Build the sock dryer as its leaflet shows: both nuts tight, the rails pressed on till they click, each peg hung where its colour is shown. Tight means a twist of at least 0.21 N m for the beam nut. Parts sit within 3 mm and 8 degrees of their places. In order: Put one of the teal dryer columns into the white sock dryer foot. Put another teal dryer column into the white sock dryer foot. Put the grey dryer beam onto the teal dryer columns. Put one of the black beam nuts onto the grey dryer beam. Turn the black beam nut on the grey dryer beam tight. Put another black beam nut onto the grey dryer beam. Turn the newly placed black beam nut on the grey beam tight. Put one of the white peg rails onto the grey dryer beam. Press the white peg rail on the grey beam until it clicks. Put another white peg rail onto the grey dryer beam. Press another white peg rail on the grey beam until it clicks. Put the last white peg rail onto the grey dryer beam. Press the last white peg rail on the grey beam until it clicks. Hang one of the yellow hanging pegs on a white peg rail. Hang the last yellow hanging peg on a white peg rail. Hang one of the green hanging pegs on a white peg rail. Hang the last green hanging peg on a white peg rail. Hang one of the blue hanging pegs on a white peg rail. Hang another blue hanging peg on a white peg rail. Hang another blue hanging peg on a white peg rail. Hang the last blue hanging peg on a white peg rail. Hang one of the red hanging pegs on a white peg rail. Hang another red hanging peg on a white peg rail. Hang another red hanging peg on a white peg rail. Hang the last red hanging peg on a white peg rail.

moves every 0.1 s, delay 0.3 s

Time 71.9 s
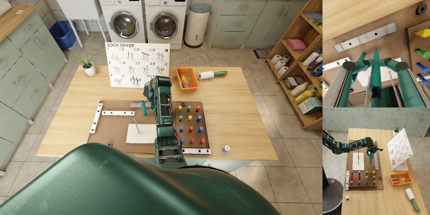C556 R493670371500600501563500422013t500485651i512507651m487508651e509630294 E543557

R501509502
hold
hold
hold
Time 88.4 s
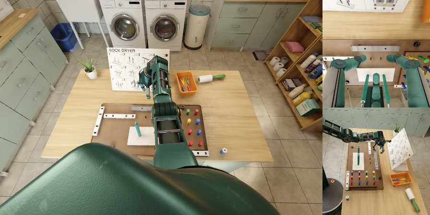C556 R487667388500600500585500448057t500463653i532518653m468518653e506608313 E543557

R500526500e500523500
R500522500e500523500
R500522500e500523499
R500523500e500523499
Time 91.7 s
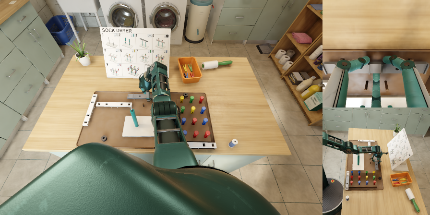C556 R486675388500600500585500448039t500473653i524514653m474515654e506607314 E543557

R499493500
R500493499
R500496499
hold
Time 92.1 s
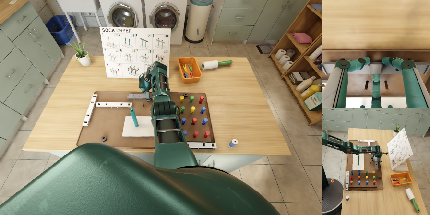C556 R486674388500600500585500448037t500475651i522512651m474515653e506608314 E543557

R500499500
hold
R500497500
R500491500e500492500
R500483500e500484500
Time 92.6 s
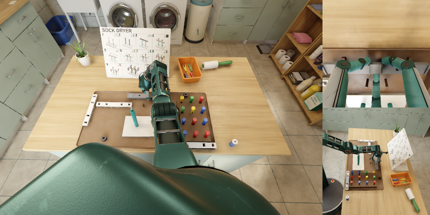C556 R486673388500600500585500448036t500475651i521512651m474515653e506608313 E543557

R500476500e500480499
R500475499e501481499
R501477500e500480499
R501480500e500480500
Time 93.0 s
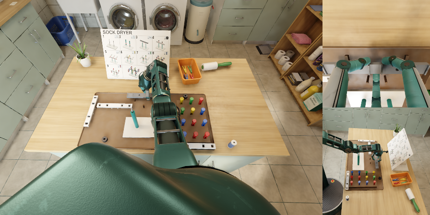C556 R486672388500600500585500448036t500475651i521512651m474515653e506609313 E543557

R500481500e500480500
R500480500e500480500
R500480500e500480500
R500480500e500481500
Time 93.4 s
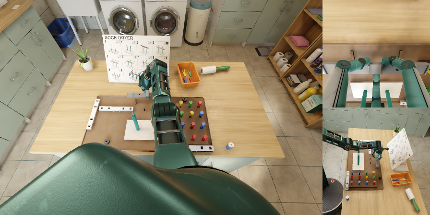C556 R486671388500600500585500448036t500475651i521512651m474515653e506609313 E543557

R500482499e500482499
R500487500e500480500
R500494500e500486500
Re500494500
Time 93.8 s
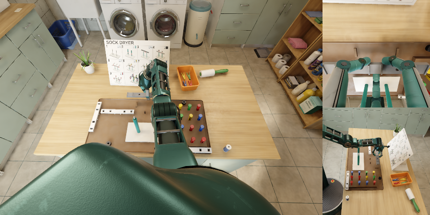C556 R486671388500600500585500448036t500475651i521512651m474515653e506609313 E543557

hold
hold
R500493494
R500486487
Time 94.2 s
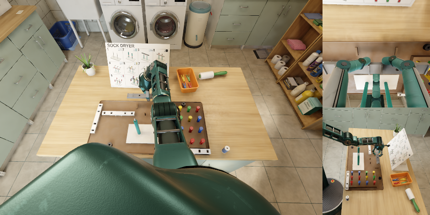C556 R486673388500600500585500448036t500475651i521512651m474515653e506608314 E543557

R501478477
R501472469500501500500
R500467461
R499462453
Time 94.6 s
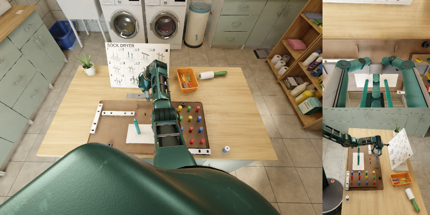C556 R486668383500600500585500448036t500475651i521512651m474515653e506615308 E543557

R498461447
R498465444499499500500
R498477445
R498495446
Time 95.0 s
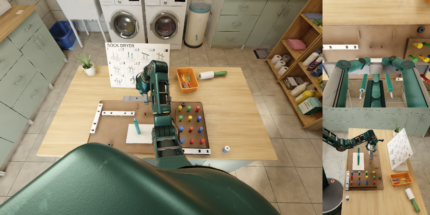C556 R486655368500600501585501447036t500475651i521512651m474515653e506625300 E543557

R498510456
R498516472
R499514488
hold
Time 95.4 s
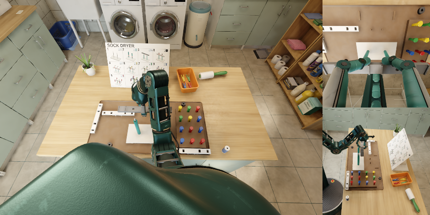C556 R485649343500600502585501448036t500475651i521512651m474515653e506636285 E543557

hold
R500500500499500500500
hold
R501501499498500500500
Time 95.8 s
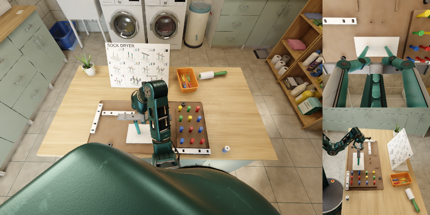C556 R484652340500600501585500448036t500475651i521512651m474515653e506638281 E543557

R503504500497499500500
R504506500496499500500
R503506500
R501505499
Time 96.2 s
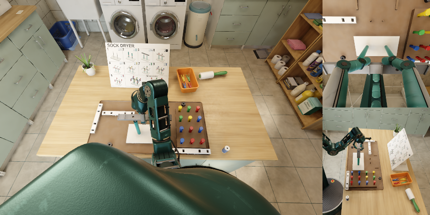C556 R485653340500600499585499448036t500475651i521512651m474515653e506638281 E543557

R501505499
R501504499
hold
hold
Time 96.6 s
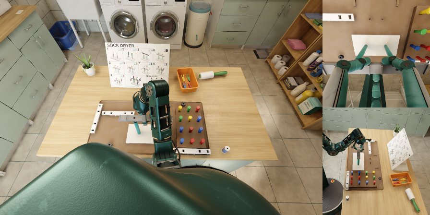C556 R486656339500600496586498449036t500476651i521512651m474515653e507638281 E543557

hold
R500504498
R500509498
R500512498501500499500
R501512498m510494497
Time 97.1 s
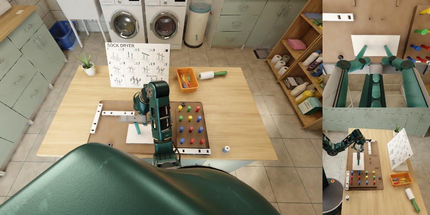C556 R486657340500600496586498449036t500476651i521512651m474515653e507638280 E543557

R502508498t500500499i499499500m506496498
R502504498t500493501i506503501m500500499
Rt500489502i510506502m495503500
R501499498t500489502i511506502m494503500
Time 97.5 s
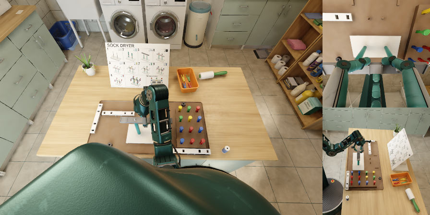C556 R486661339501600497586498448036t500475651i521512651m474515653e507639277 E543557

R501492499t500492501i509505501
R500483500t500498500i504502500
R502475503500502500500i501500500
R507470507500505500500t500504500i497498500m503499500
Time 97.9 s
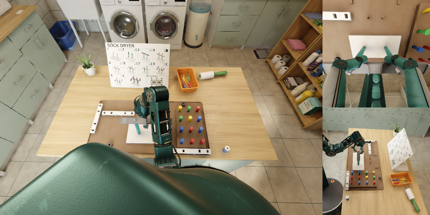C556 R486662339501600497586497449051t500465653i529517652m471517652e507640277 E543557

R521473518500511500500t500509500i492495500m508496500
R534481530500517500500t500502499i498499499m502499499
R544495538501522499500t500506498i493496498m507496498
R548507541501523499500t500505500i497498500m503498500
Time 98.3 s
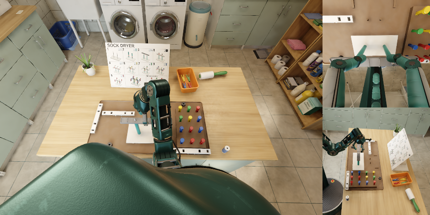C556 R488652340501600497584498446056t500464653i532518653m469518652e507637283 E543557

R548519540501522499500t500504501
R546528539502522499500t500503501i497499501m502499501
R544533539502521499500t500502499i498499499
R543535539502520499500t500506498i493496498m507496498
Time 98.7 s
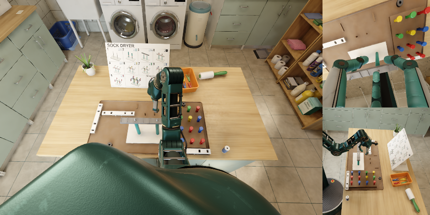C556 R504649354500600497565498424041t500471652i525515652m475514651e513632291 E543557

R543536538502520499500t500501500i499499500m501500500
R542535537502520499500t500503499i496498499m504498498
R538531536502518499500t500498501i502501501m498501501
R533527533503516500500
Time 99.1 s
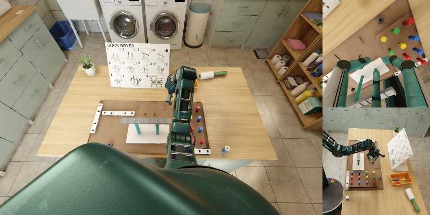C556 R523661371500600497539498408034t500475652i522513652m478513652e520628296 E543557

R524521525503512500500i502501501
R516514517502508499500
R507506509501504499500
R502502503
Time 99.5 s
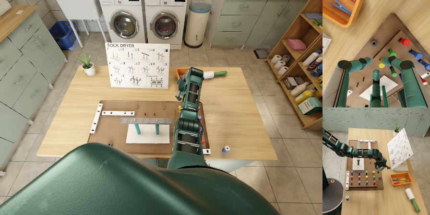C556 R539674385499600498514498401032t500476652i521512652m479512652e526618305 E543557

hold
hold
hold
R500504500e499505499
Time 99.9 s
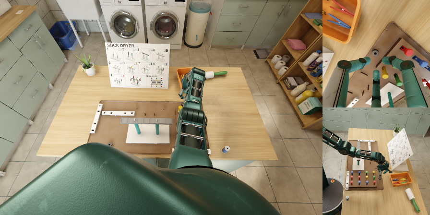C556 R543678390500600499506499400034t500475652i522513652m478513652e529612309 E543557

R500512500e499512499
R500520500e499520499
R500525500e500523500
R500526501e500523500
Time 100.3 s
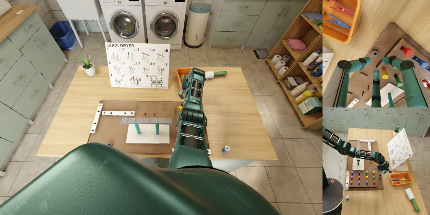C556 R543678390500600500506500400034t500475652i522513652m478513652e529613309 E543557

R500523501e499523500
R500517500e499523499
R500509499
hold
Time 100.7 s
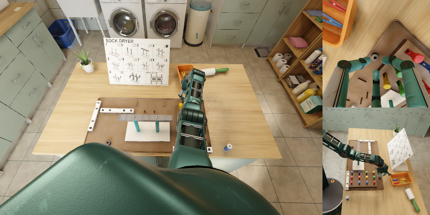C556 R543679390500600500506500400034t500475652i522513652m478513652e529612309 E543557

R500500500
hold
hold
R499505500
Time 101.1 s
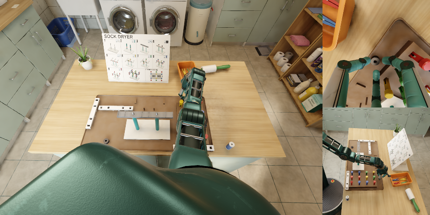C556 R543678390500600500506500400034t500475652i522513652m478513652e529612309 E543557

R498510499
R497512498
R498511499
R499508500
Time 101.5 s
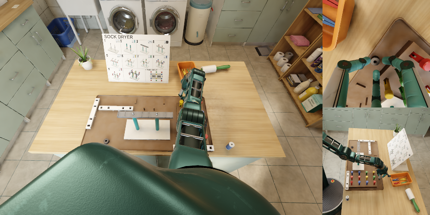C556 R543680390500600500506500400034t500475652i522513652m478513652e528612309 E543557

hold
hold
hold
Rt500505500i496498500m504498500
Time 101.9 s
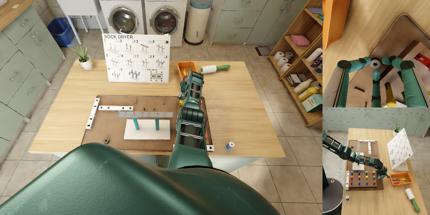C556 R542684390500600500506500400034t500475652i522513652m478513652e528611310 E543557

hold
Rt500505500i496498500m504498500
Rt500503500i496498500m504498500
Rt500503498i496498498m504498498
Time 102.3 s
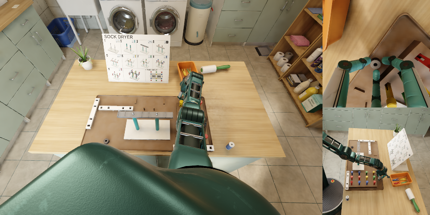C556 R542683390500600500506500400028t500479652i520511652m481511652e528611310 E543557

hold
R498501499500499500500t500504499i497498499m505497498
R493501498500496500500m503498499
R485501497500493500500
